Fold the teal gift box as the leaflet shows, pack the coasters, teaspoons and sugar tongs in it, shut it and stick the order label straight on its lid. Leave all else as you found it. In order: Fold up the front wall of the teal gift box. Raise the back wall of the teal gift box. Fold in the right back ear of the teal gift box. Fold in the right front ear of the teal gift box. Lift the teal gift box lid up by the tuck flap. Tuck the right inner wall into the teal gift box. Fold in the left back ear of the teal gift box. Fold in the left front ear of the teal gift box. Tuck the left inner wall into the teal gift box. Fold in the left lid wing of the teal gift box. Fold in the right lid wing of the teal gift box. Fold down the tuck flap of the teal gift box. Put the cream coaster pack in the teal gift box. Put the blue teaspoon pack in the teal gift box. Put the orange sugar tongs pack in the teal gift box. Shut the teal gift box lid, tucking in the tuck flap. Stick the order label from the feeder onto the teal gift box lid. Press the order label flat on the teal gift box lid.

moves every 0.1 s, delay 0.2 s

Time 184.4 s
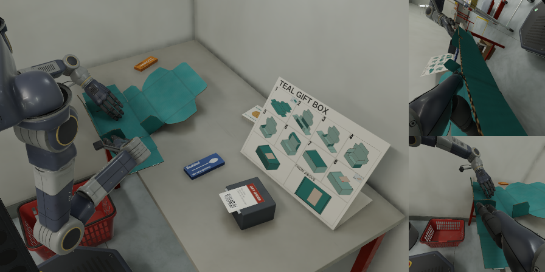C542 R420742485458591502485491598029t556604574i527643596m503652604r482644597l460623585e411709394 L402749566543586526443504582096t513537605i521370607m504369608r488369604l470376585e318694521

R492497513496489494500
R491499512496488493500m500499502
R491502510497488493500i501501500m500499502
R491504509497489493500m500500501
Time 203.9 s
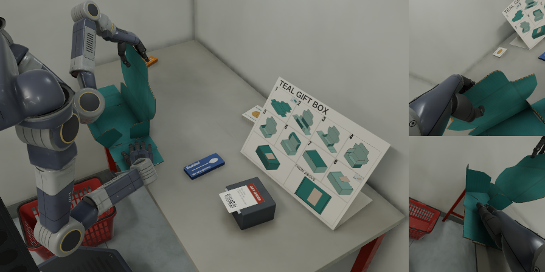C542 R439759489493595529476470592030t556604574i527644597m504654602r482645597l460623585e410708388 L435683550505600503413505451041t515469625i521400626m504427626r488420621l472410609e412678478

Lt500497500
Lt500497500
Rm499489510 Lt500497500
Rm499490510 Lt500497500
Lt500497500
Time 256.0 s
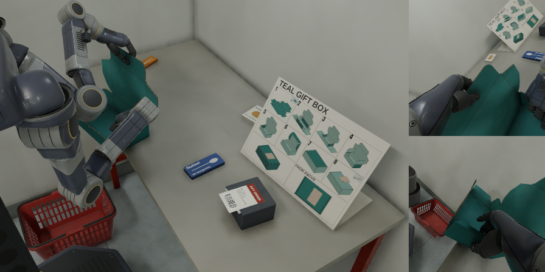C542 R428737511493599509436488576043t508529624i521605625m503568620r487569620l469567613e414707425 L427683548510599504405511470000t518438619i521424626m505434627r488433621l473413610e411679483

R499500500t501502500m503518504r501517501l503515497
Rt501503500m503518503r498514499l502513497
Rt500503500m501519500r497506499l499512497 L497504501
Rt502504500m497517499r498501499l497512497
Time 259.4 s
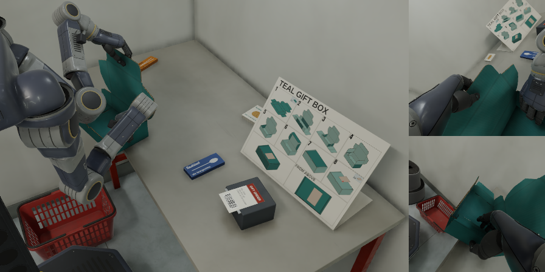C542 R428738511498600502435497576051t517532623i521605625m503590623r486587621l470596607e414707428 L424683545511599505405511470000t518438619i521424626m504434627r488433621l473413610e411680482

R498502501497499497500
R498501501497499497500
R499501501
R499501501
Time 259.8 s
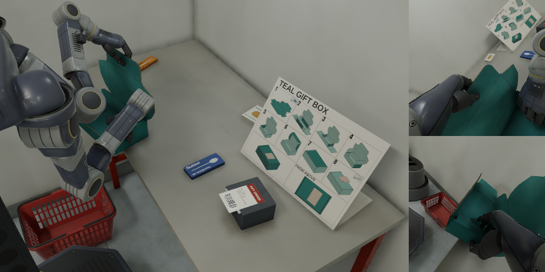C542 R428738512503600497433504575051t517531623i521605625m503590623r486587621l470596607e414706430 L424683545510599505405511470000t518438619i521424626m504434627r488433621l473413610e411680482

hold
hold
Rt499498503m500489502r501486501
Rt498499503i500489503m500492504
Rt498501502i501480504m500482496r501489500
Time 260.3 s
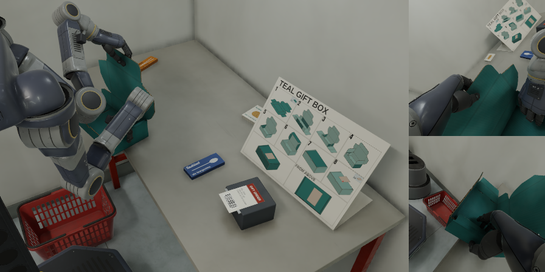C542 R428738512504600496433505574052t517530624i521605625m504588624r486585621l470596607e414706431 L424683545510599505405511470000t518438619i521424626m504434627r488433621l473413610e411680482

Rt499504501i503480504m500482496
R500500499t500506499i502480502m500482495
Rt500505498i500480500m501483494r500496500
Rt498496498i498480498m501483493
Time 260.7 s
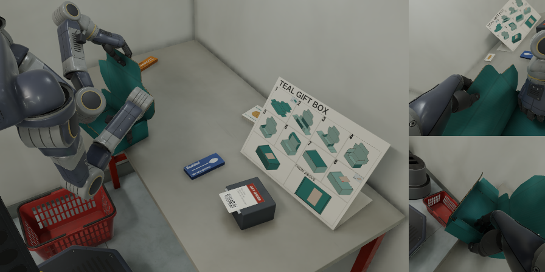C542 R428738512503600496433505574035t516528627i524582629m503573623r487574621l470596607e414706431 L424683545511599505405511470000t518438619i521424626m504434627r488433621l473413610e411680482

Rt498492498i498481497
Rt498495498i498481496
Rt500506498i498481494
Li501510499m501527486
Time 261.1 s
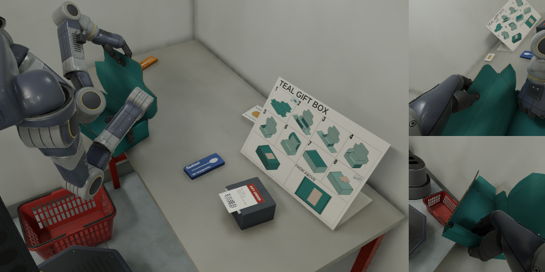C542 R428739512503600496433505574029t513517625i522561628m504561618r487571622l470596607e414706431 L424683545510599504405511470000t518438619i520423626m505434626r488433621l473413610e411680482

Ri499489496m500495497 L498503499
Ri499486494m500494496
Rt502510499i499484493m501493495 L498503500
Rm501492496
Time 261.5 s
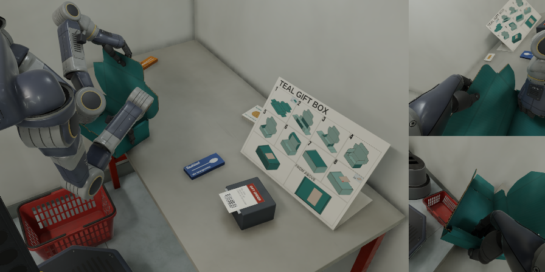C542 R428739512503600496433505574025t512517624i521556626m504557616r487571622l470596607e414706431 L424683545510599504405511470000t518438619i520423626m501436626r488433621l473413610e411680481

Rm501493496
Ri498488495
Lt494479486r500499500
hold
hold
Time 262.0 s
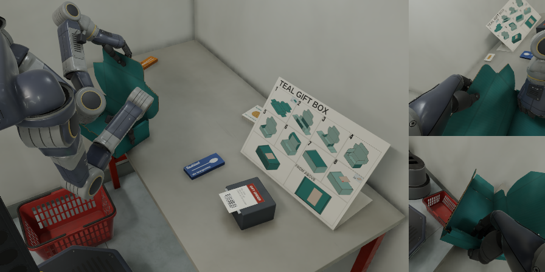C542 R428739512503600496433505574023t512516625i522553625m505554614r487571622l470596607e414706431 L424683545510599504405511470000t518438619i520423626m501436626r488433621l473413610e411680481

hold
R501501499500500500500
R501502498501500501500 Lt493479485r500501500
R502504498502499502500
R502506497502499502500
R503508497502499502500 Lr500498500
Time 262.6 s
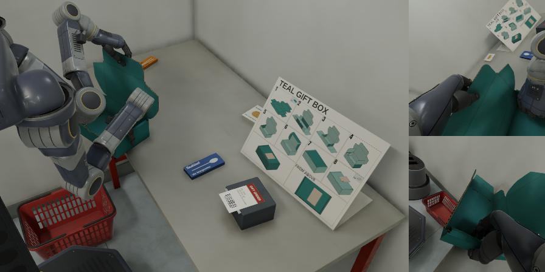C542 R428739512502600498432503574022t512516625i522552625m505553613r487571622l470596607e414706430 L424683545510599504405511470000t517438619i520423626m501436626r487434621l473413610e411680481

R503509497502499502500
R503510496502499502500
R503510496 Lr500502499
R503510496500500501500i499491496m500497500
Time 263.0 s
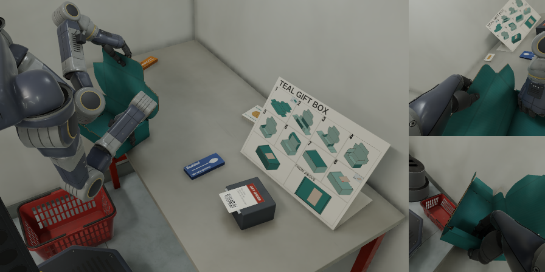C542 R428740512499600502431498572021t513516625i522551624m505552612r487571622l470596607e414706429 L424683545511599504405511470000t517438619i520423626m501436626r487433621l473413610e410680481

Rm500497499
hold
hold
Rt503520497i499496499m499515513r500491500l503492502
Rt505537489i498488494m499511512r500486500l503484502 L498504501
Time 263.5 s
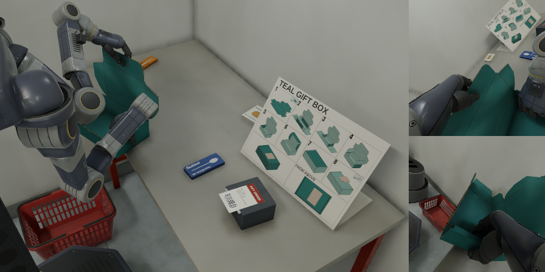C542 R428740512498600503431496572021t513516625i522551624m505552612r487571622l470596607e414706429 L424683545511599504405511470000t517438619i520423626m501436626r487434620l473413610e410680481

Rt507549480i497480489m499506507l502477502
Rt506545482i497476487m500496499l500476499 L498503501
Rt506543482i496472485m500493497r501492497l500478499
Ri497471485m500496499
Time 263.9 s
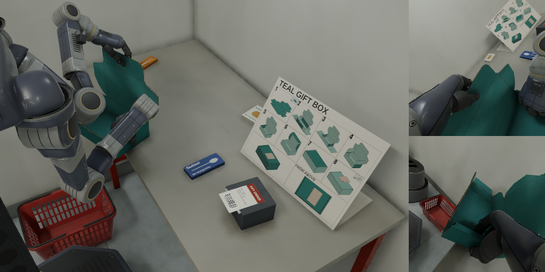C542 R429740511498600503431496573019t513523623i522555625m505559622r487560622l472568609e415706429 L424683545510599504405511470000t517438619i520423626m501436626r487434620l473413610e411680482

Rt507542482r501492497
hold
hold
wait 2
Rt507543482i497471484
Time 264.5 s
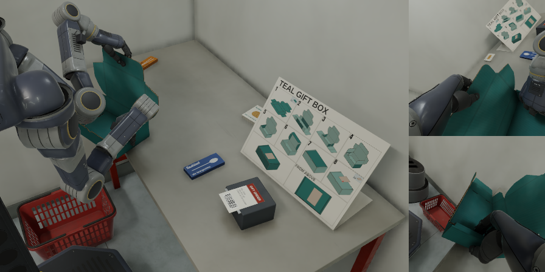C542 R429740511498600503431496573018t513523624i522553625m504557622r487558622l472557609e415706429 L424683545510599504405511470000t517438619i520423626m501436626r487434620l473413610e411680482

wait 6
Lt493478484
hold
hold
R500504500 L499502501
R501501501 L499501500
Ri497470483l499500500 L500502500
R502501501l500498500 L501502500
R504501501 L503502501
R506501502 L506502501
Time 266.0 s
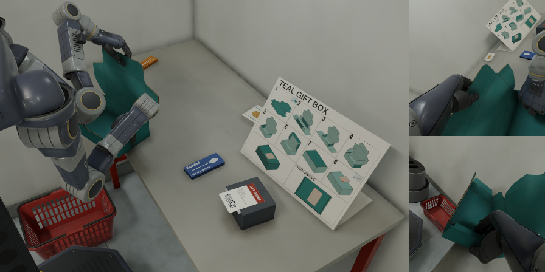C542 R429740511498600502431497572018t513523624i521554626m504557622r487558622l472557609e415706429 L424683545510599504405511470000t517438619i519423626m501436626r487435620l473413610e411680481

R508501502 L508502502
R510501502 L510502502
R512501503i497469482l500500499 L512502502
R513501503 L513501502
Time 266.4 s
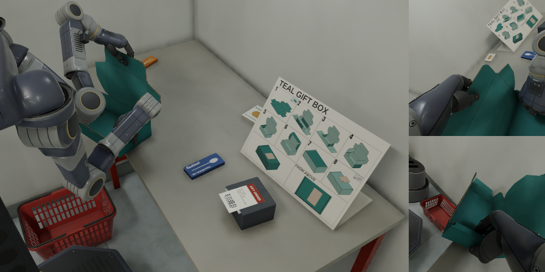C542 R432740512498600502431497572018t513523624i521554626m504557622r487558622l472557609e416706431 L427683546510599504405511470000t517438619i519423626m501436626r487435620l473413610e411680481

R514501503e502496511 L513501502
R513500503 L514502502
R513500503 L513502501
R513500504 L513502501
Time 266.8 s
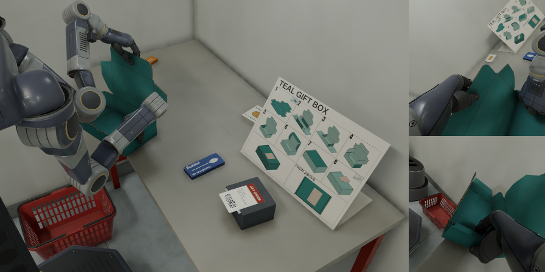C542 R438740514498600502431497572018t513523624i522553626m504557622r487558622l472557609e417704435 L434683547510599504405511470000t517438619i519423626m501436626r487435620l473413610e411679481

R512500503 L512502501
R511501503 L511502502e502496497
R509501503 L509502501
R508500502 L507502501
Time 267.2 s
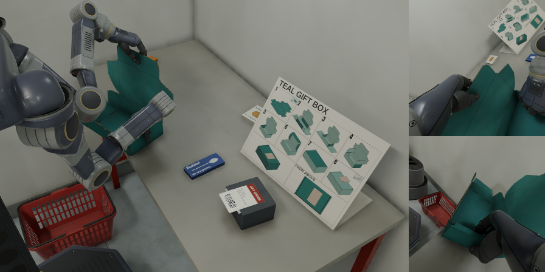C542 R443740515498600502431497572018t513523624i522553625m504557622r487558622l472557609e419702439 L438683548510599504405511470000t517438619i519423626m501436626r487435620l473413610e412678480

R505500502 L505502500
R503501502 L503502500
hold
hold
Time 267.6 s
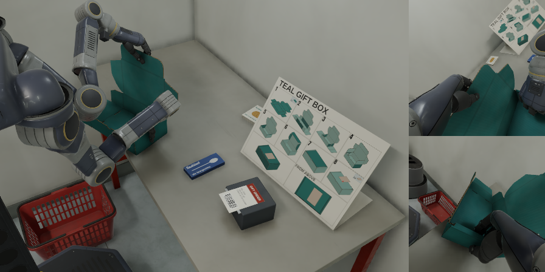C542 R446740516498600502431497572017t513523624i522553625m504557621r487558622l472557609e421701440 L441683549510599504405511470000t517438619i519423626m501436626r487435620l473413610e413677480

hold
L499503498
Ri497469481r501495498l501499500 L497503496501500500500
L496503494502500499500
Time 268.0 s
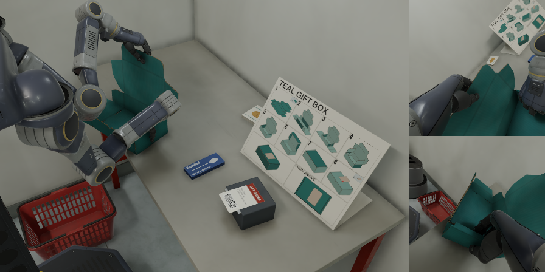C542 R446740516498600502431497572017t513523624i522553625m504557621r487558622l472557609e421701440 L441683549510599505405511470000t517438619i519423626m501436626r487435620l473413610e412677480

L496504494502500499500
L496504494502500499500
L496504494502500500500
L497504495501500500500
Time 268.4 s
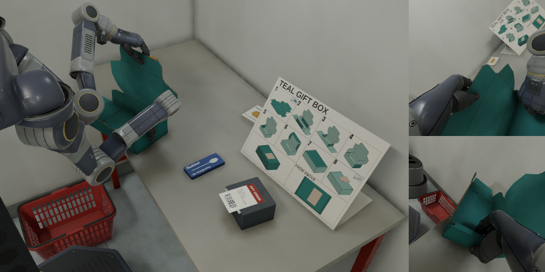C542 R446740516498600502431497572017t513523624i521553625m504557621r487558622l473557609e421701440 L439683547513599508406515470000t516438619i519423626m501436626r487435620l473413610e410679477

L497504496501500500500
L498504497
Ri497468480l499499500
hold
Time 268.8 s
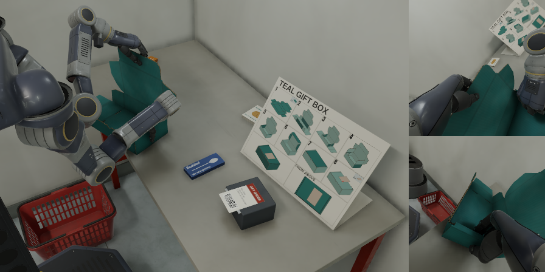C542 R446740516498600502431497572017t513523624i521553625m504557621r487558622l473557609e421701440 L438683546515598510406517470000t516438619i519423626m501436626r487435620l473413610e409681475

hold
R500500500
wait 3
Rt503527493i498479490r500497499
Rt500505499i500496499r500499500
Rt500499500i500501500m500501500r500501500l500501500
Rt500498499i500502499m500503500r500503500l500503500
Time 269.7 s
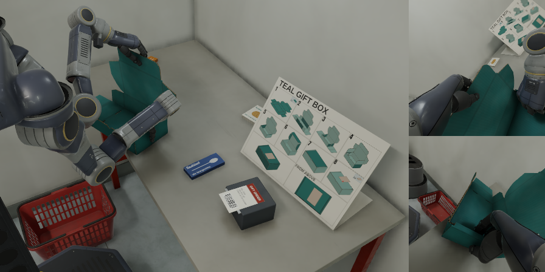C542 R446740516498600502431497572019t513522624i521554626m504557621r487558622l472556609e421701440 L438683546515598510406517470000t516438619i519423626m501436626r487435620l473413610e409681475

Rt500498499i500503499m500504500r500504500
Rt501497499i500508499m500508501r500509500l500508500
Rt502496500i500518499m500512502r500509499l499512501
Rt502500501i499518499m500509503r500511499
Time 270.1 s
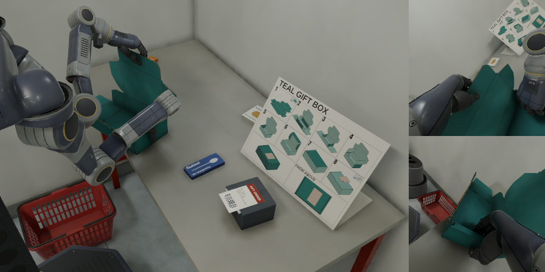C542 R446740516498600502431497572027t513518623i522559625m504562622r487563622l472560609e421701440 L438683546515598510406517470000t516438619i519423626m501436626r487435620l473413610e409681475

Rt501503501i499514499m500505502r500506500l500510500 L499503498
Rt501504501i499502501m500502502r501504500l501506499
Rt501503500i500497501r501501500
R500500499t500503500i500501501m500501501r500499500l501500500
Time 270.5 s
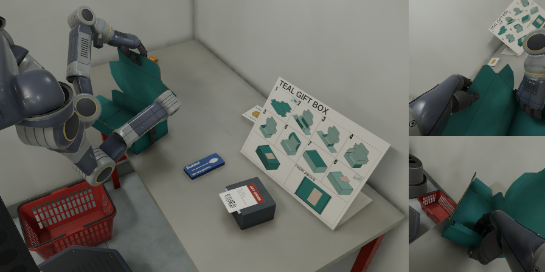C542 R446740516498600502431497572040t515519624i521577625m504571625r487573621l472574609e421701440 L438683546515598510406517470000t516438619i519423626m501436626r487435620l473413610e409681475

Rt501508499i500499500m500499500r500496500l500497500
R500501499501500499500t501513498i500497499m500497499
R500501500502500499500t501514497i500495499m500496498
R499500500503500499500t501511498m500496499l500499500
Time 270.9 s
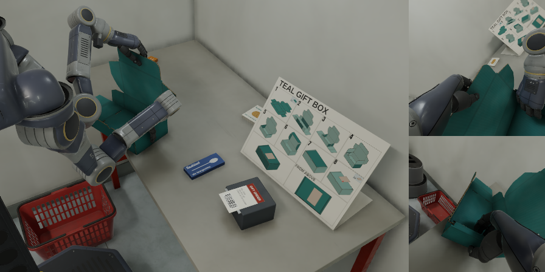C542 R446740516499600503431497572034t515523624i521573625m504571625r488571622l472572609e421702440 L438683546515598510406517470000t516438619i519423626m501436626r487435620l473413610e409681475

R499499501504500498500t500506499i500500501m500498500l500499500
R499499502505499497500t499503500i500502501m500499501
R500499502506499496500t499501500i500503500
R500499502507499496500m499500500
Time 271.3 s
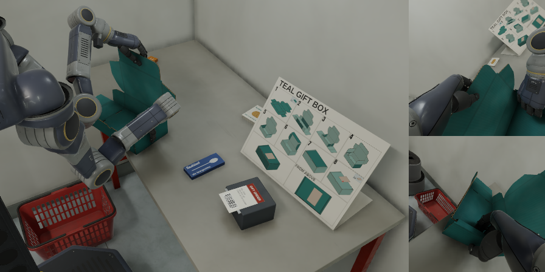C542 R447740516502600508431495572032t516525624i521573625m504570625r488570621l472571609e420703437 L438683546515598510406517470000t516438619i520423626m500436626r487435620l473413610e409681475

R501498502509500495500t499501500i500502500
R502499501510500494500
R502499501510499494500t499501500m501500500
R502499501510499494500i500501500
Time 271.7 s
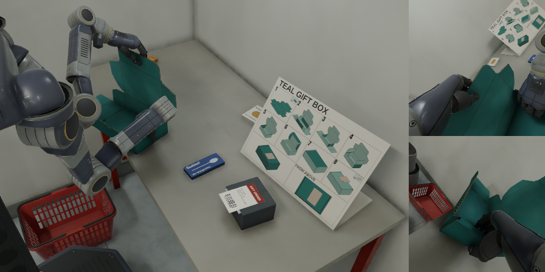C542 R448740517509597521430491571035t515523624i521575625m503571625r488570621l472571609e418705432 L438683546515598510406517470000t516438619i520423626m500436626r487435620l473413610e409681475

R502500501511499494500
R502500501511499494500
R502500502510499494500
R502500502510500494500
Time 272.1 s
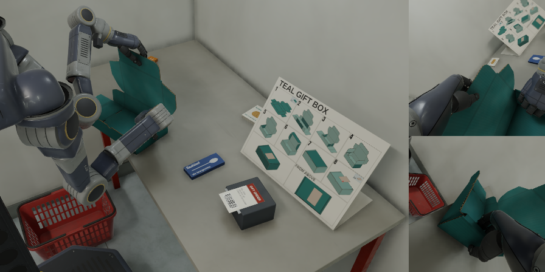C542 R449739519518591538427486567036t515523624i521576625m505572626r488570621l472571609e416707425 L438683546515598510406517470000t516438619i520423626m500436626r487435620l473413610e409681475

R502499501510500494500t500501500
R502499501509499495500
R502500501508499495500
R502500501507500496500
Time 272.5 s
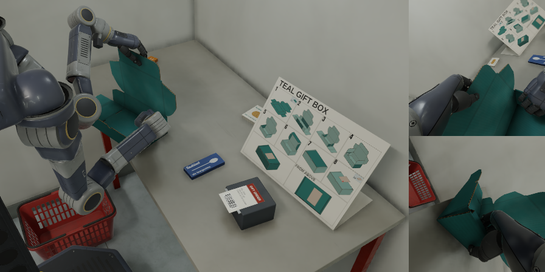C542 R450739520524584549426483565037t515523625i521576625m505572626r488570621l472571609e415709419 L438683546515598510406517470000t516438619i520423626m500436626r487435620l473413610e409681475

R501500500506500496500
R501500500505500497500
R501500500503500498500m499499500
R500500500502500499500
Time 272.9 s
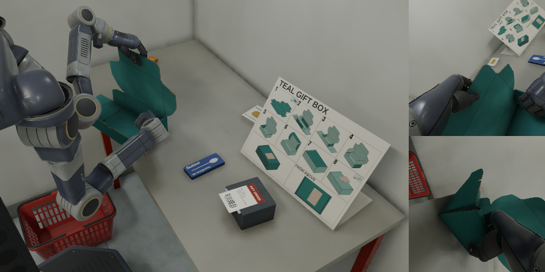C542 R451738521529578556425482563036t515523625i521577625m505572626r488570621l472571609e415709415 L438683546515598510406517470000t516438619i520423626m500436626r487435620l473413610e409681475

R500500500502499499500
hold
R500500500
hold
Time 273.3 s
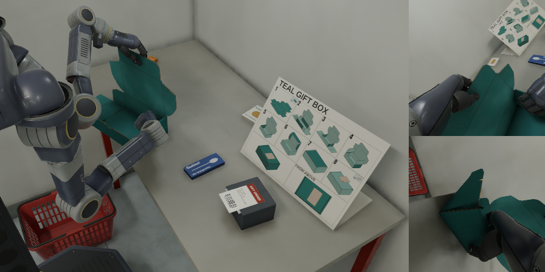C542 R451738521529576559424481562036t515523625i521577625m504572626r488570621l472571609e415709415 L438683546515598510406517470000t516438619i520423626m500436626r487435620l473413610e409681475

hold
R500501500
R500502500
R500503500500501500500
R500505499
R500506499
R500506499 Lt493477483i501511498
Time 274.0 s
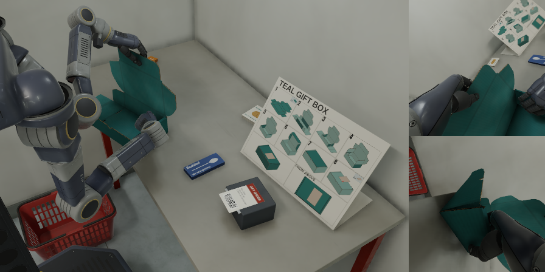C542 R451739521530576558424481563036t515523625i521577625m504572626r488570621l472571609e415709414 L438683546515598510406517470000t516438619i520423626m500436626r487435620l473413610e409681475

R500504499
R500502499500501499500
Rt500498500i500496500m500500499r500503500l500504500
Rm501501499
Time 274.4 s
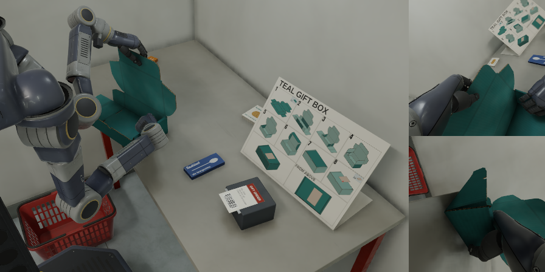C542 R452742521530576558425481563036t515523625i521577625m504572626r488570621l472571609e415710414 L438683546515598510406517470000t516438619i519423626m500436626r487435620l473413610e409681475

hold
Ri500497500
Ri500497500
Ri500496500
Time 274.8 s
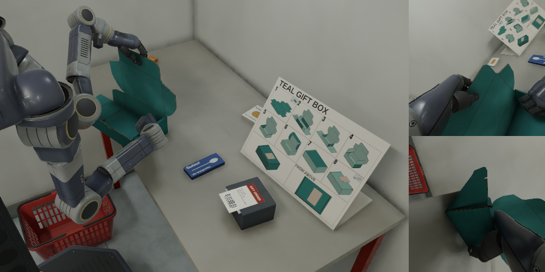C542 R452742521531575558425482563037t515522625i521574625m504573625r488573621l472575609e415710414 L438683546515598510406517470000t516438619i519423626m500436626r487435620l473413610e409681475

hold
hold
hold
R500500500501500500500
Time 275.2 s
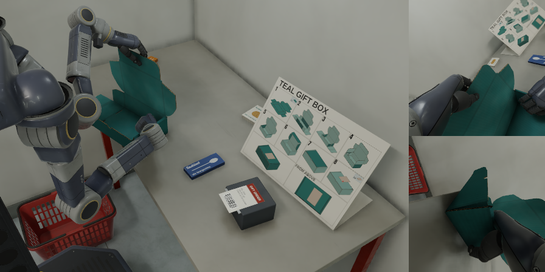C542 R452742521531575558425482563036t515522625i521573626m505573625r488573621l472575609e415710414 L438683546515598510406517470000t516438619i519423626m500436626r487435620l473413610e409681475

R501501500503500498500
R502503500504501496500
R501503500503501496500
Ri501498499
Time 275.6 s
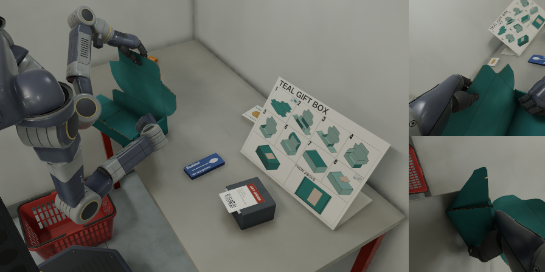C542 R452742521532573560425481563036t515522625i521572626m505573625r488573621l472575609e415710412 L438683546515598510406517470000t516438619i519423626m500436626r487435620l473413610e409681475

R500501498500500500500
hold
R500501499
Ri499498500
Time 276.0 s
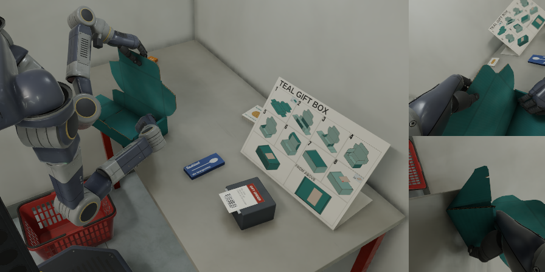C542 R452741521533573560425482564036t515522625i522572625m505573625r488573621l472575609e415710412 L438683546515598510406517470000t516438619i519423625m500436626r487435620l473413610e409681475

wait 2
R500503498501500498500
hold
R500504499501500499500
R500505499i500499500
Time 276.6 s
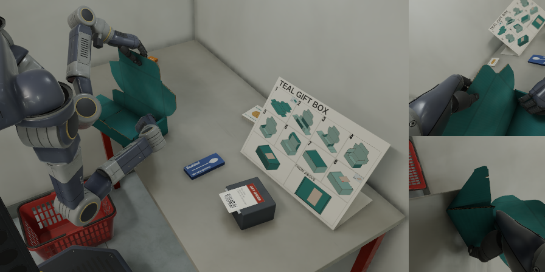C542 R452741521534572560425482564036t515522625i521572625m505573625r488573621l472575609e415710411 L438683546515598510406517470000t516438619i519423625m500436626r487435620l473413610e409681475

R501506499501500498500
R501508499
R501508499502500498500
R501509499
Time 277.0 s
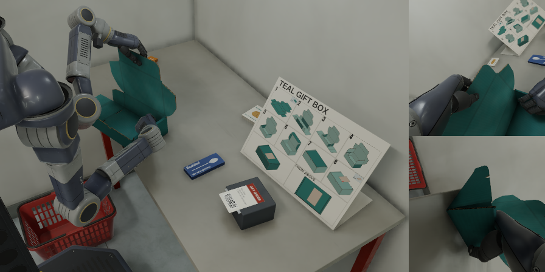C542 R452742521535572560425483564036t515522625i521572625m505573625r488573621l472575609e415710412 L438683545515598510406517470000t516438619i519423625m500436626r487435620l473413610e409681475

L500504500
R502510499
hold
hold
